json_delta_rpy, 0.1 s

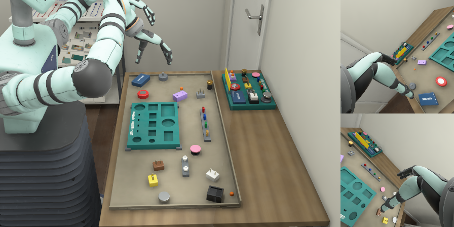R 474 -60 1144, 0 0 -100, 100 0 0, 81, tips 13 -10 103, 18 89 104, 3 89 105. L 413 325 1116, 3 -8 -100, -99 11 -4, 81, tips 13 10 103, 18 -89 104, 3 -90 105. Base. Camera 513 -1069 1670, 1 81 -59, 100 -2 -1

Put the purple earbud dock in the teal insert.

{"right": {"position": {"x": 0.3, "y": 0.5, "z": -0.1}}, "left": {"position": {"x": 22.9, "y": 5.2, "z": -16.1}, "rotation": {"roll": -0.8, "pitch": -0.2, "yaw": -3.9}}}
